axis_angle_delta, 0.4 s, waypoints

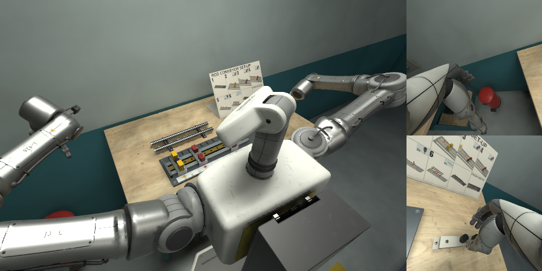R 519 -601 116, 0 0 -100, 90 -43 0, 37, tips 14 24 134, 26 77 135, 7 77 135, -11 43 71. L 525 511 300, 0 0 -100, -82 -57 0, 104, tips 9 10 133, 25 -112 135, 7 -113 135, -11 -113 131. Base. Camera -172 264 815, 67 -33 -66, -44 -90 -1

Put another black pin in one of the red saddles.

right position: 0.1 -1.0 -2.4; rotation: 0.05 -0.74 0.67 0.5; gripper: 3.7; thumb: 0.0 0.0 -0.1; index: 0.0 0.0 0.0; middle: 0.0 0.0 0.0; ring: 0.0 0.0 0.0
left position: 0.1 0.0 0.0; thumb: 0.0 0.0 0.0
base: 0.0 0.0 0.0
